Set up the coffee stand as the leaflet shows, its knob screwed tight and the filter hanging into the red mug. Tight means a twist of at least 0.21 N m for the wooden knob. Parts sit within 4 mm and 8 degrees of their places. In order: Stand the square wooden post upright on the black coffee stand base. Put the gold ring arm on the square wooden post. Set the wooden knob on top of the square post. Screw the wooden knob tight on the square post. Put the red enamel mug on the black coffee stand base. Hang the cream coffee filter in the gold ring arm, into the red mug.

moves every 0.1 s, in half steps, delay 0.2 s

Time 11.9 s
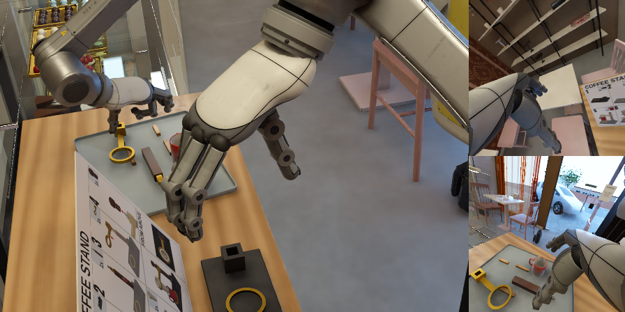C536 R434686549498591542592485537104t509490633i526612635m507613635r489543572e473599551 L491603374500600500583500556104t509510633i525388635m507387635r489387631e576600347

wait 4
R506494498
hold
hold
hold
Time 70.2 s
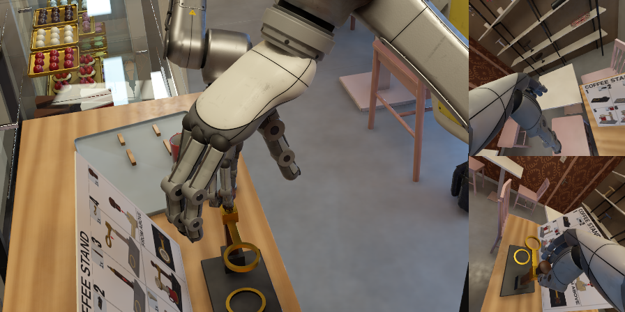C536 R483680471500600500473500404032t515526634i526574635m506574634r489544567e485583568 L491603374500600500583500556104t509510633i525388635m507387635r489387631e575600347

Rt500499501r500500503
hold
Rt500502500i500498500m500497500
Rt501506500i500496500m500495500
Rm500495500
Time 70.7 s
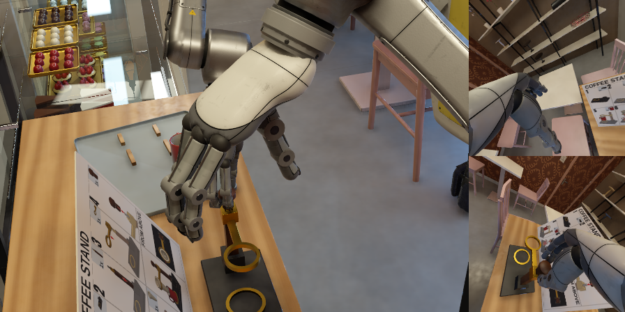C536 R483680471500600500473500404035t514525634i526576635m507576635r489544571e485583568 L491603374500600500583500556104t509510633i525388635m507387635r489387631e575600347

Ri500496500m500495500
Rt500499500i500497501
Rt500501500i500501501m500499500
Rt501510497i499499499m500497498r500500499
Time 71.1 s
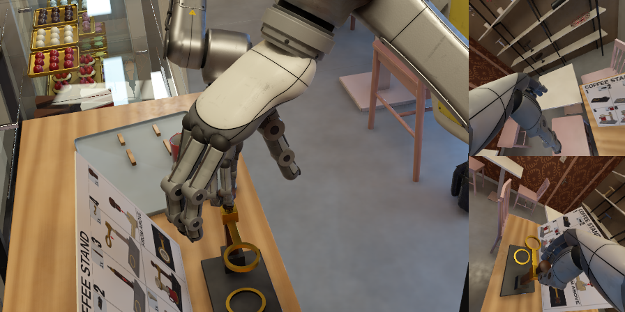C536 R483680471500600500473500404026t515529635i526571635m507571636r489544571e485583568 L491603375500600500583500556104t509510633i525388635m507387635r489387631e575600347

Rt502518495i499495498m499494497r500500497
Rt502521494i499492498m499492497
Rt501516495i499494498r500500497
Rt501515496r500500497
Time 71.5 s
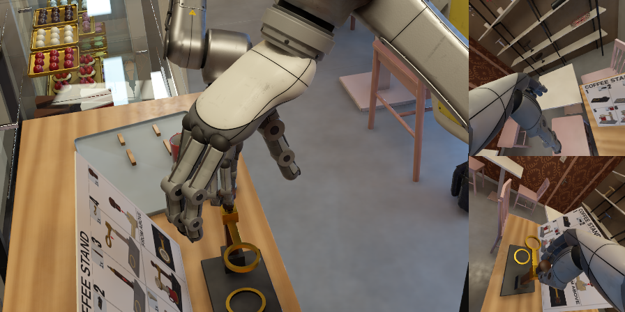C536 R483680471500600500473500404022t516532634i526570635m506570635r489544569e485583568 L491603375500600500583500556104t509510633i525388635m507387635r489387631e575600347

Rt501514496r500500497
Rt501514496i499495499r500500497
Rt500507498i500498500m500496499r500500499
Rt500501500i501500500m500501500r500500502
